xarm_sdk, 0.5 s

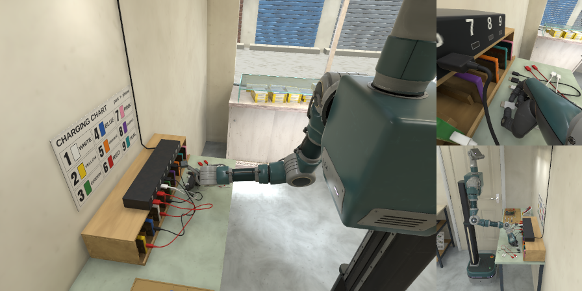R 494 -402 -4, 51 0 -86, 0 -100 0, 5, tips 19 32 106, 18 60 107, 7 44 71, -10 40 63, -21 39 57. Base. Camera 285 386 731, 8 -84 -54, -99 -12 3
arm.set_servo_cartesian([494.3, -402.3, -3.9, 179.8, -30.9, 0.2])
arm.set_gripper_position(40)
arm.move_thumb(18.6, 32.2, 106.0)
arm.move_index(18.2, 59.9, 107.1)
arm.move_middle(6.7, 43.6, 71.0)
arm.move_ring(-9.9, 40.0, 63.2)
arm.move_little(-20.9, 39.1, 56.9)
base.move(0.0, 0.0, 0.0)

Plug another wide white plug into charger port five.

arm.set_servo_cartesian([493.4, -401.0, -6.5, 180.2, -30.9, -0.1])
arm.set_gripper_position(0)
arm.move_thumb(18.2, 39.3, 103.2)
arm.move_index(20.2, 51.8, 104.2)
arm.move_middle(6.7, 43.7, 65.0)
arm.move_ring(-9.8, 40.9, 57.6)
arm.move_little(-20.7, 39.1, 52.9)
